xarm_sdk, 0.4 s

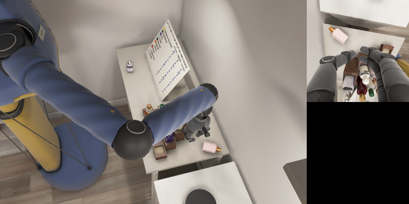R 757 -479 176, 0 1 -100, -99 -10 0, 11, tips 0 -18 176, 15 16 178, -15 16 178. Base. Camera 383 -1057 1456, 14 54 -83, 97 -25 1
arm.set_servo_cartesian([757.0, -478.7, 176.4, -180.0, 0.4, -84.2])
arm.set_gripper_position(62)
arm.move_thumb(0.0, -17.6, 176.4)
arm.move_index(15.2, 16.0, 177.8)
arm.move_middle(-15.2, 15.9, 177.6)
base.move(0.0, 0.0, 0.0)

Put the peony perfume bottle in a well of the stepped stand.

arm.set_servo_cartesian([758.7, -478.6, 175.5, -180.0, 0.5, -85.6])
arm.set_gripper_position(225)
arm.move_thumb(0.0, -35.8, 176.4)
arm.move_index(15.2, 34.3, 177.8)
arm.move_middle(-15.2, 34.3, 177.6)
